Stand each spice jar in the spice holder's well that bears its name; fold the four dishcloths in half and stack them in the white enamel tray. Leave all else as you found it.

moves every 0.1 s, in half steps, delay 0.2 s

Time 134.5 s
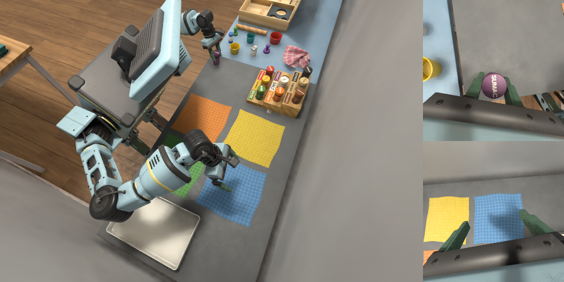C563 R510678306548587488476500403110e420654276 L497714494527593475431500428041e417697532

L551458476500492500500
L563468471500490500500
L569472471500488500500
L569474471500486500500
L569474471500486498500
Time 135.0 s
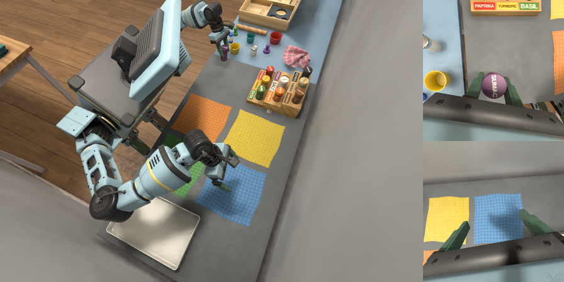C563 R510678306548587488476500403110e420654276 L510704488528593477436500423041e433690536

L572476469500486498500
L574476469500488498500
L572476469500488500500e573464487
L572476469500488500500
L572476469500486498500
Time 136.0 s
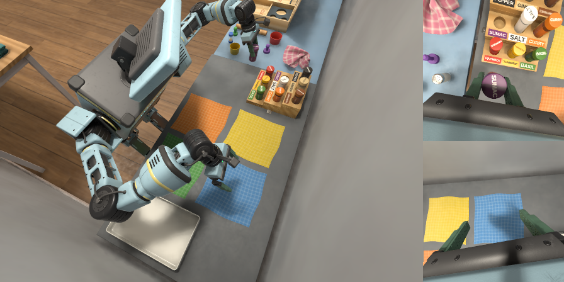C563 R511678306548587488476500403110e420654276 L549690472533593484457500410041e478671526

L516492493
hold
hold
hold
hold
hold
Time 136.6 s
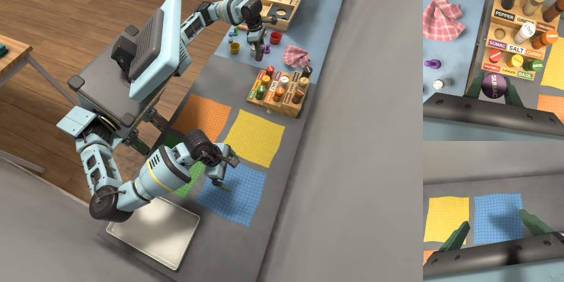C563 R510678306548587488476500403110e420654276 L554688470534593485460500409041e482669524

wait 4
L500500500
hold
hold
L500500500
hold
L502500500
hold
L500502500498500500500
hold
L500500500
hold
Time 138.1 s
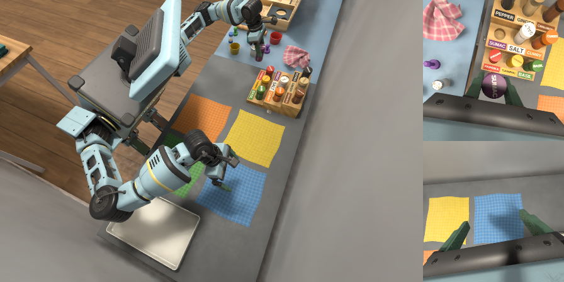C563 R510678306548587488476500403110e420654276 L554689470534593484460499409041e481670524

L502500500
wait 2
L500500498
L502502498
hold
Le500500500
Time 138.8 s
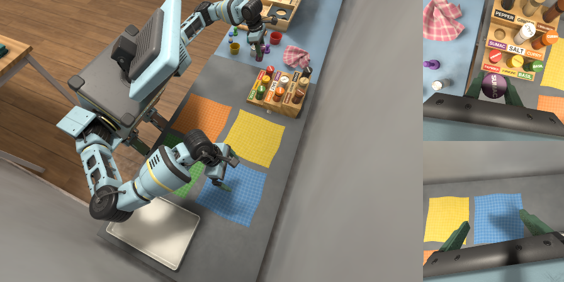C563 R510678306548587488476500403110e420654276 L554689470534593484460499409041e482670524

L500500498498500502500e502498498
L502500498e502498498
L502500498e502500498
L502500498e502500498
Le502500498
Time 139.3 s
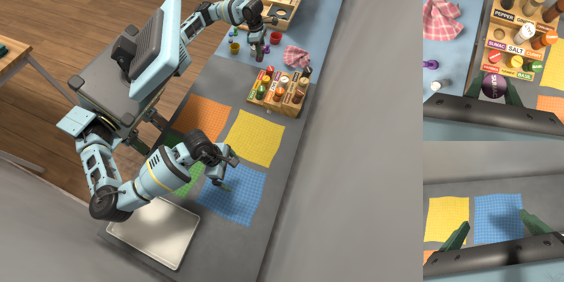C563 R511678306548587488476500403110e420654276 L555690470533593484460498409041e482669524

Le502498500
L502500498e502498500
Le502498498
L502500498e502500498
Le502500498
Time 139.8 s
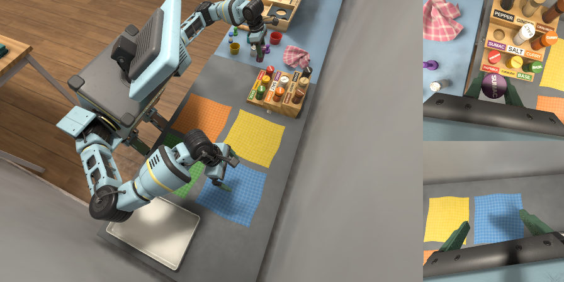C563 R510678306548587488476500403110e420653276 L555690470533593484460498409041e482669524

L502498498e502498498
Le502498500
Le502498500
L500500498e502500500
L502498498e502500498
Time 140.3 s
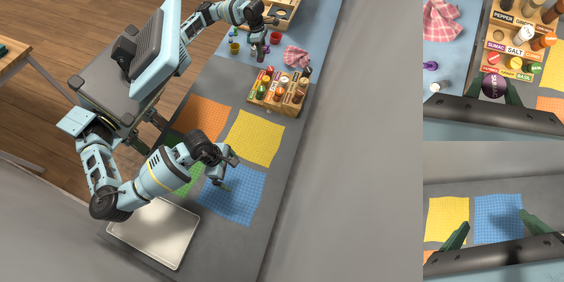C563 R510678306548587488476500403110e420653276 L556690469533593484460498409041e483669523

Le502498498
L502498500502500498500e500498500
Le500500498
L500498498e502500498
Le502498498
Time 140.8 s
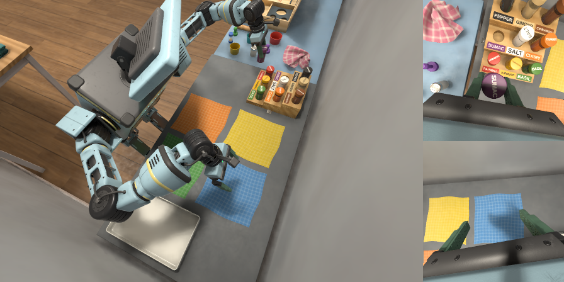C563 R510678306548587488476500403110e420653276 L556690469534593485460500409041e483669523

L502498500e502498498
L502498500e502500498
Le502500498
Le502496498
L502498500e502498498
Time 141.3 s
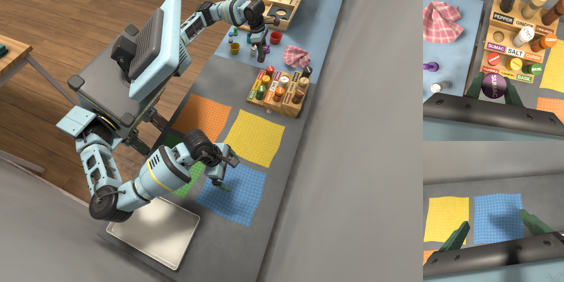C563 R510678306548587488476500403110e420654276 L556689469534593485460500408041e484669523

Le502498498
Le500498498
L500498500e500498500
Le500500498
Le502500498
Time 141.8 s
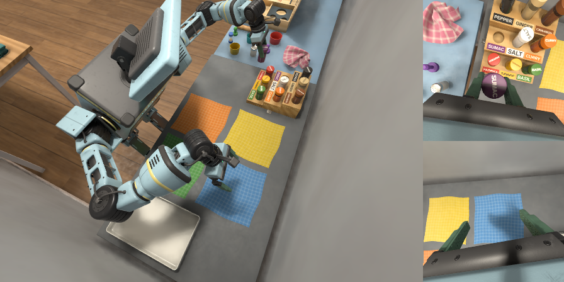C563 R511678306548587488476500403110e420653276 L557689469534593485460500408041e484668523

L500500500502500500500e502500500
Le500498498
L500498500e500498500
Le500500500
Le500500500
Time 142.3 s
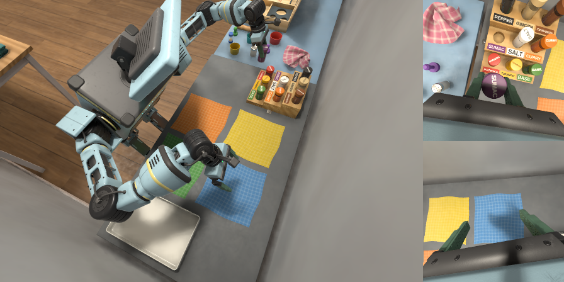C563 R511678306548587488476500403110e420653276 L557689469534593485460500408041e484668522

Le500500500
Le500500500
Le500500500
Le500500500
Le500500500
Le500500500
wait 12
Le500500500
Le500500500
Le500500500
Le500500500
Le500500500
Le500500500
Le500500500
Le500500500
Le500500500
Le500500500
Le500498500
Le500498500
Le500500500
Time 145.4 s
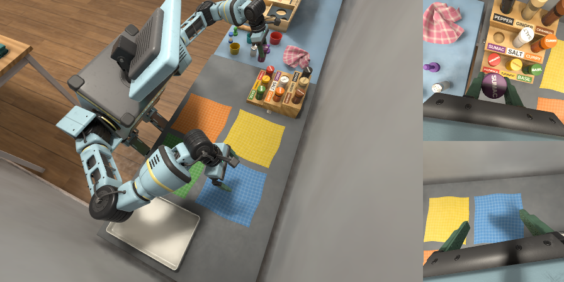C563 R510678306548587488476500403110e420653276 L557689469534593485460500408041e484668522

Le500500500
Le500500500
Le500500500
Le500500500
Le500500500
Le500500500
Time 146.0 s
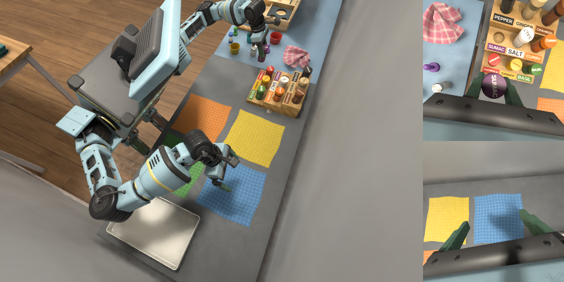C563 R510678306548587488476500403110e420653276 L557689469534593485460500408041e484668522

Le500500500
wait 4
L500500502
hold
L502498504
L502498504500498500500
L500498504
L500500506500498498500
L502500508
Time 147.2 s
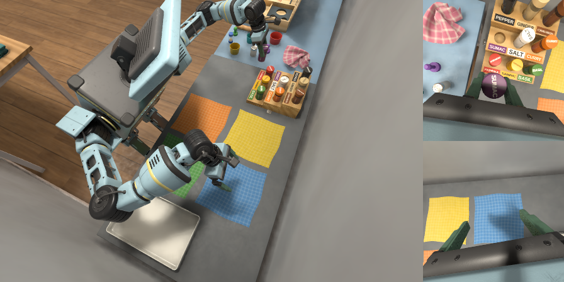C563 R511678306548587488476500403110e420653276 L557688470534593486460500408041e484668523

L502498508500498500500
L502498508
L500500508500498500500
L500500510500496500500
L502500510
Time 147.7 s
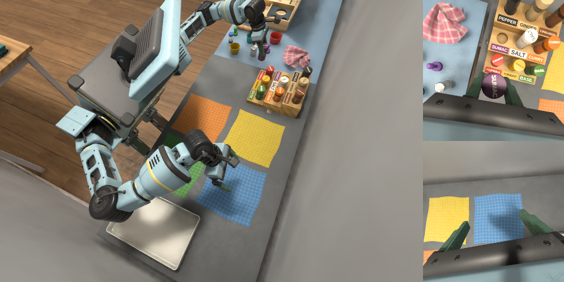C563 R511678306548587488476500403110e420653276 L557689472535593486462500408041e483668523

L501500512500498500500
L501500512500496500500
L502500510
L502502508500498500500
L502502508500498500500
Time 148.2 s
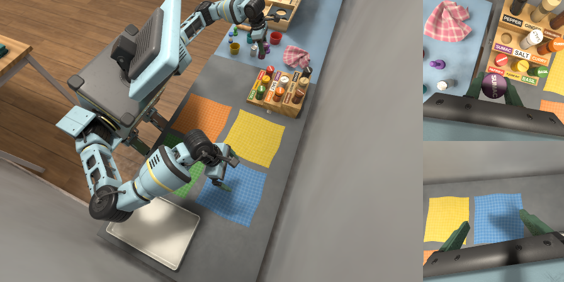C563 R510678306548587488476500403110e420653276 L558689475535593487465500406041e482669524

L502502508500498500500e498504502
L502504508500498500500e498504502
L502504508500498500500e498502502
L504504506500498500500e498502502
L504504504500498500500e498502502
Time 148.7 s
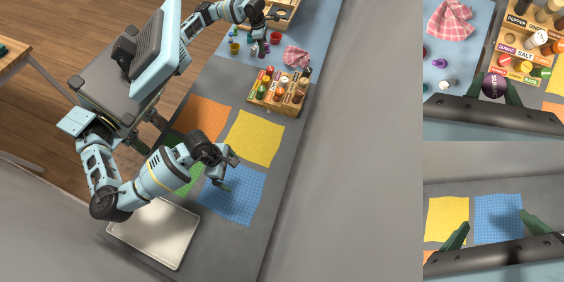C563 R510678306548587488476500403110e420654276 L558690477535593488467500406041e481670524

L502504502e500500502
L502504500e500500500
L504506500e500500500
L504506498e502500500
L504504496e502498498
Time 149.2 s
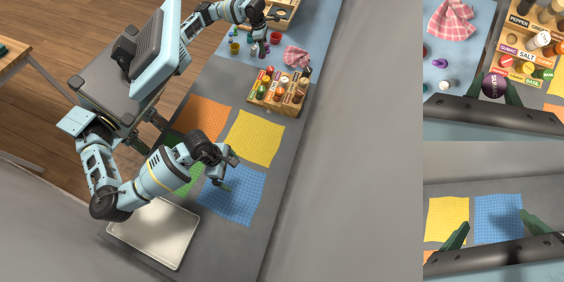C563 R510678306548587488476500403110e420653276 L559691477535593488467500405041e481670524

L506502494e504498496
L506502492e504496494
L504502492e506496496
L504500492500502500500e504496496
L504500492e504496496
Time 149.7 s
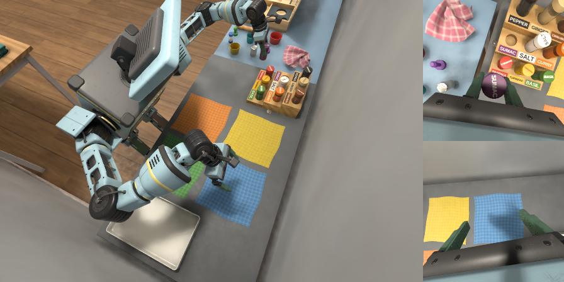C563 R511678306548587488476500403110e420653276 L561692476535593488467500405041e482669524

L504498490500502500500e506496496
L505498488500502500500e508496494
L507496486500502500500e508494492
L507496484500504500500e510490492
L507494486
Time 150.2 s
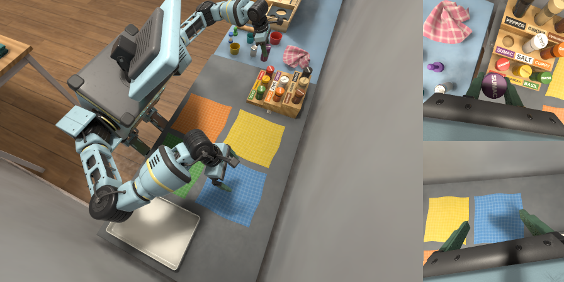C563 R510678306548587488476500403110e420653276 L562692474535593488466500406041e484668523

L507494488500502500500
L505492488500502500500
L505492486
L505492488500502498500
L505490488500504500500
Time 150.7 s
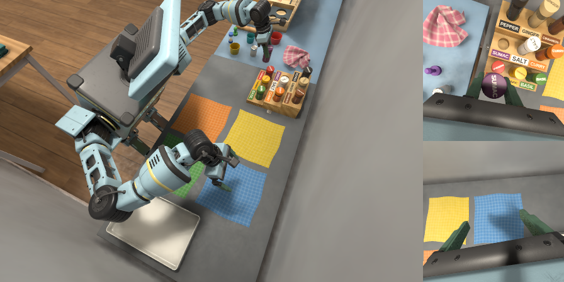C563 R511678306548587488476500403110e420653276 L564690470534593487463500407041e486666521

L504490490
L504490490500502500500
L504490492
L504488492
L504488492500502500500e500484494
